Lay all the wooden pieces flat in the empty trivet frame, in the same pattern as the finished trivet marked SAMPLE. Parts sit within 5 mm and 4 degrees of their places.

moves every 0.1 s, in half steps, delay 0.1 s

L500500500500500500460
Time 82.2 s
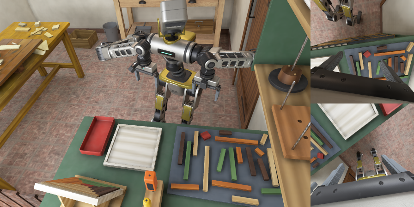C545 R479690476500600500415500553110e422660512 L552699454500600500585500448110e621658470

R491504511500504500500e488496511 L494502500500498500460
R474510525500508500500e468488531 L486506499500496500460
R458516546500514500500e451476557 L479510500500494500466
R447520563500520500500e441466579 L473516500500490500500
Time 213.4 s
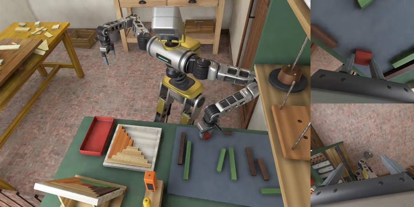C545 R407718578500600500527500596110e451677634 L554752432495599511409500459043e621682456

L478470493500504500500
L457474488500508500500
L432480478501512499500
L415482471500516500500
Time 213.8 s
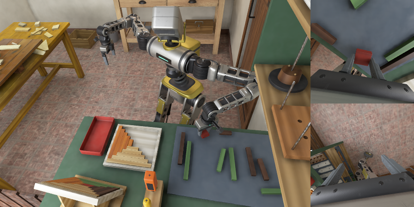C545 R407718578500600500527500596110e451677634 L547746430495599511407500463043e615681445

L410488473500518500500
L406492479500518500500
L405496483499518501500
L403496484500516503500
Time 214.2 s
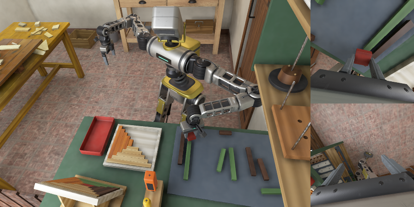C545 R407718578500600500527500596110e451677634 L527743424498599512403501476043e596678424

L404500489501516501500
L403504493500518500500e397486450
L403504496499518501500
L404500497499518501500
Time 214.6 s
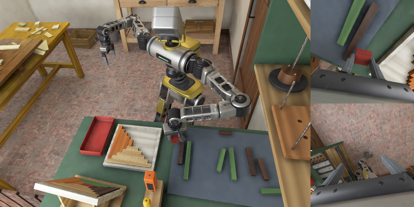C545 R407718578500600500527500596110e451676634 L505744422499599513401501490043e573676412

L405500499500516500500
L404498500500516500500
L402500504500518503500
L402502504500518503500
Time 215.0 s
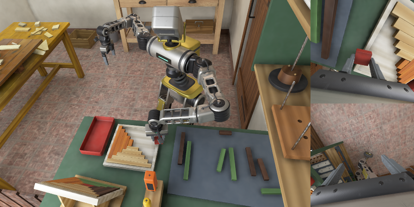C545 R407718578500600500527500596110e451676634 L483744422501599513400501503043e551676409

L403504503499518501500e397498511
L408504504499516501500
L428506503500512500500
L452510503500508500500
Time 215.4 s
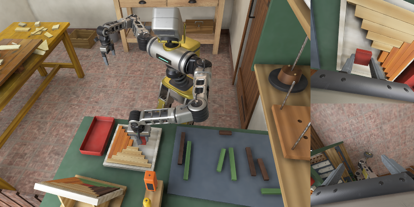C545 R407718578500600500527500596110e451678634 L462745423502599512401500516043e530677412

L477512501
L494510502499502501500
L501506501
hold
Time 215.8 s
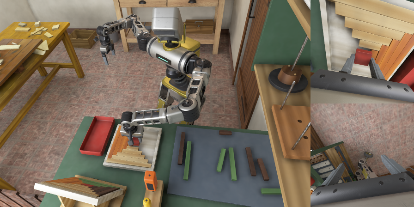C545 R407718578500600500527500596110e451678634 L458747424503599512402500519043e527678413

hold
hold
L501508501
L503516503501498501500
L501518501
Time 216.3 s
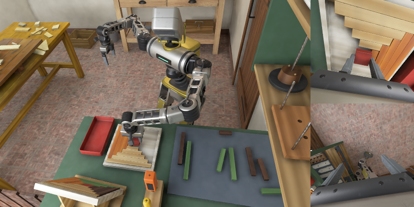C545 R407718578500600500527500596110e451678634 L458748424503599512402500519043e527679413

L500514500500500500500
L497508497
L496504493
L495502494
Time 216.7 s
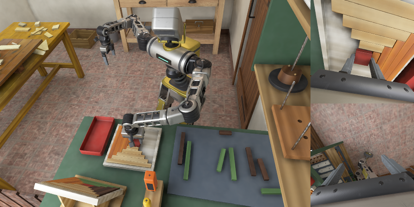C545 R407718578500600500527500596110e451678634 L458751423502599512402500518043e527680413

L494502500
L496502501
hold
hold
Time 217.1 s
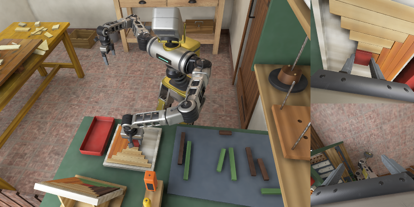C545 R407718578500600500527500596110e451678634 L457751423502599512402500518043e526680414

L500502500500500500514
L500502500500500500509
hold
hold
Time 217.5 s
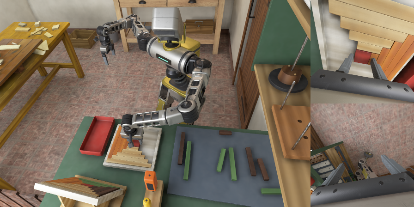C545 R407718578500600500527500596110e451678634 L457751423502599512402500518052e526680414

hold
hold
L500494500
L500486500
L500476500
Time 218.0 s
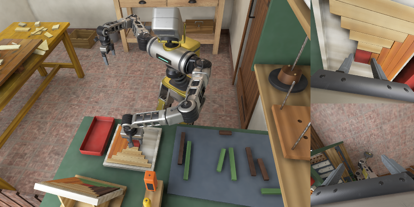C545 R407718578500600500527500596110e451678634 L457750423502599512402500518052e526679414

L503474500500500500486
L522480494500508500500
L545488487500516500500
L571494480497524500500
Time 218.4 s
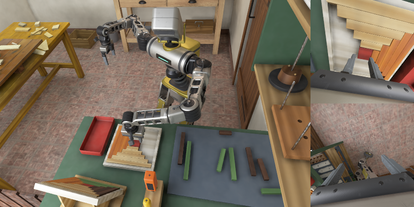C545 R407718578500600500527500596110e451678634 L462745422503599512403500524038e531677412

L591496476497530500500
L596498479499532501500
L596500482499532501500
L600500486497532500500
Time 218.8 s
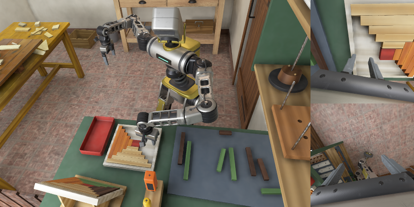C545 R407718578500600500527500596110e451678634 L483745417504600509411499546038e551676409

L601498488497534500500e594494507
L599498487499534501500e595494514
L596498487499532501500
L597500492499532501500
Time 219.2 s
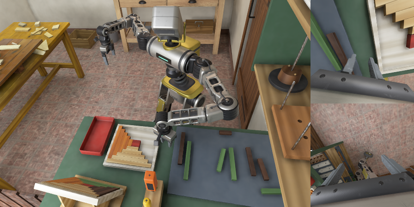C545 R407718578500600500527500596110e451676634 L505744414505600506426499567038e573676412

L595502496499532501500
L594504500499532501500
L593502503499532499500
L595500504499532499500
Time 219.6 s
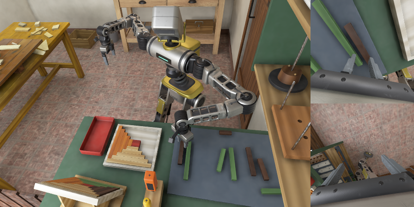C545 R407718578500600500527500596110e451676634 L526745414505600503445500584038e594678422

L594500507499532501500e586518573
L595502514500532503500e584522586
L592502520500534503500e578518594
L592502525499534501500e569512602
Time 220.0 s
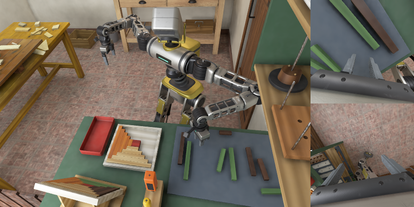C545 R407718578500600500527500596110e451678634 L547745417503600501468500595038e613682441

L593502530499532501500e559510611
L590500535501532501500e550506616
L585500542501532501500e538498618
L584504546501534501500e528496625
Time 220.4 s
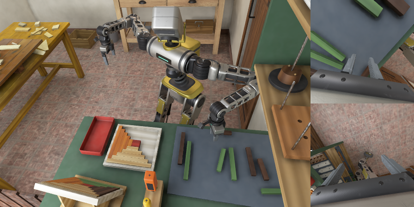C545 R407718578500600500527500596110e451677634 L567745425501600500492500600038e624683467

L578508549500532503500e514490621
L558514542499524501500
L538520531500518500500e498476558
L519526515e499468514
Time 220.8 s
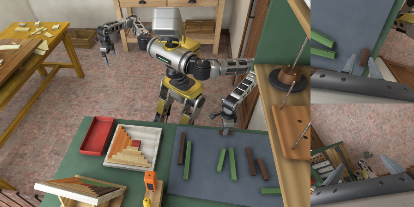C545 R407718579500600500527500596110e451677634 L580748434500600500512500599038e626680488

L505532506e500468484
Re500506500 L501528501e500478482
L500518500e500484484
Re499504499 L500508500500500500500
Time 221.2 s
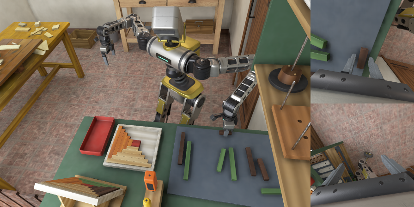C545 R407718578500600500527500596110e451676634 L581754435500600500513500599038e626674486

Le500496497
Re497506500
hold
hold
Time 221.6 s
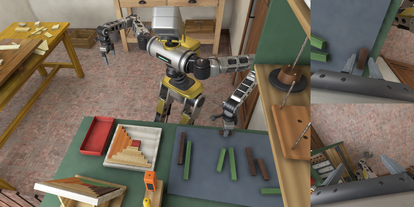C545 R407718578500600500527500596110e451677634 L581754435500600500513500599038e626673485

L500500500500500500474
hold
hold
hold
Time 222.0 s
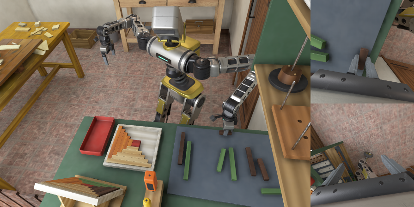C545 R407718578500600500527500596110e451677634 L581754435500600500513500599021e626674485

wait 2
L500494500
L500486500e497482497
L500476500e496468496
L495470497
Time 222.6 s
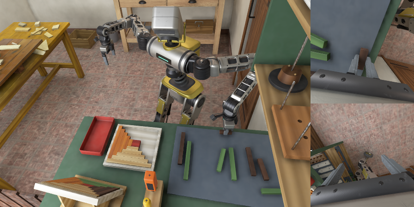C545 R407718578500600500527500596110e451677634 L581751435500600500513500599021e626670485

L481470485500492500500
L465474470500482500500
L442482458500474500500
L424488450500468500500e486526394
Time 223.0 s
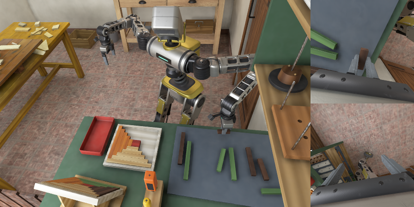C545 R407718578500600500527500596110e451677634 L573745429500600500500500600021e625670474

Re500498500 L415492450500466500500e477528387
L412494455500464500500e467524388
L410496459499464501500
L409496463499464501500
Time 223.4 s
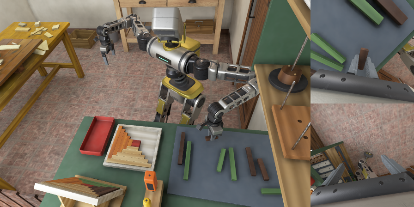C545 R407718578500600500527500596110e451676634 L554744419500600501474500597021e618676449

L407496468499464501500
L407498473500464500500
L408500480500464500500
L407502486500464500500
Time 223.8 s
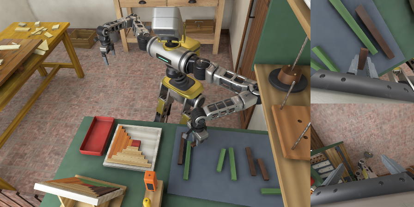C545 R407718578500600500527500596110e451676634 L533743413500600501448500586021e602679429

L404500491499464501500
L398498497499464501500
L399498501500464500500e405504448
L402500504500464500500e406500458
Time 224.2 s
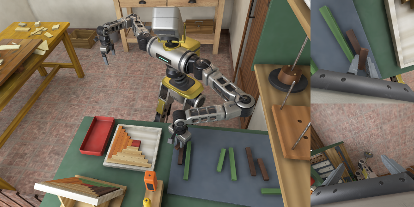C545 R407718578500600500527500596110e451676634 L511743412501600501427500568021e582681416

L403498506499464501500
L403498508499466501500
L401500513500466500500
L398504518500464500500
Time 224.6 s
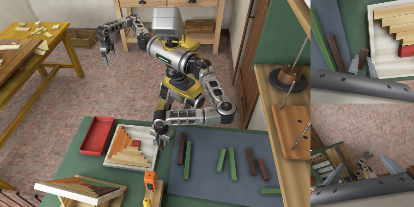C545 R407718578500600500527500596110e451677634 L489743414501600500411500546021e560682410

L398508521499464501500
L405510520499466501500
L427510517499474501500
L451510514499482501500
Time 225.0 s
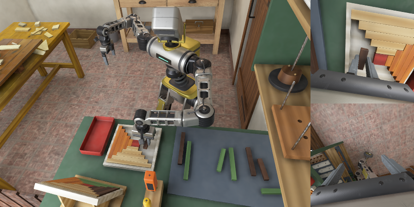C545 R407718578500600500527500596110e451677634 L469745418501600500403501523021e540685410

L477512507501490501500
L494512502
hold
hold
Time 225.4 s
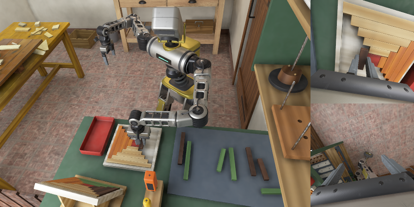C545 R407718578500600500527500596110e451677634 L466747419500600500402500519021e537686411

hold
L499508499
L497514497497500500500
L497516497
L500512497
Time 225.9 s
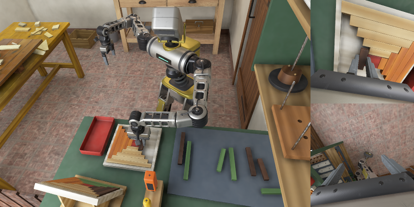C545 R407718578500600500527500596110e451677634 L465750419500600499402500519021e536687411

L499508493
L496504490
L493502495
L493500498
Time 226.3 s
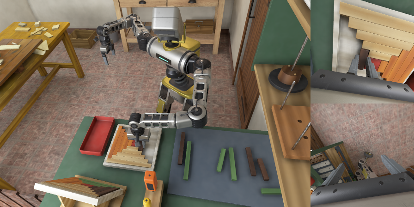C545 R407718578500600500527500596110e451677634 L465751417500600500402501518021e536687411

hold
L497500497
hold
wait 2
L499500499499500501515
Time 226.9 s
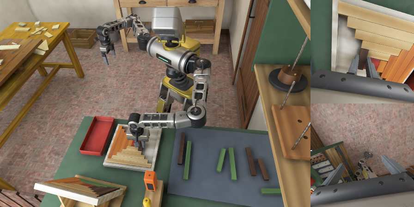C545 R407718578500600500527500596110e451677634 L464751417501600500402501518021e535687411

L499500499499500501509
L499500499
hold
hold
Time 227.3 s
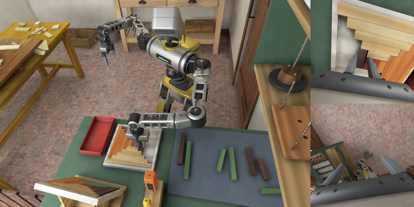C545 R407718578500600500527500596110e451677634 L464751417500600499402500518030e535687411

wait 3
L500494500
L499486499
L499478499
L504476499500500500506
L522482491500506500500
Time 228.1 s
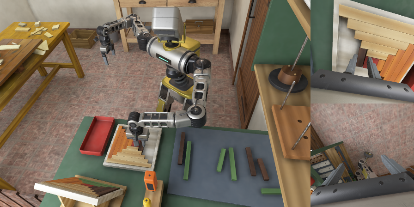C545 R407718578500600500527500596110e451677634 L464748417500600499402500519030e536686411

L542488481501512499500e543486491
L563492471501518499500e561486491
Re500502500 L577494464500522500500
L587496463500524500500
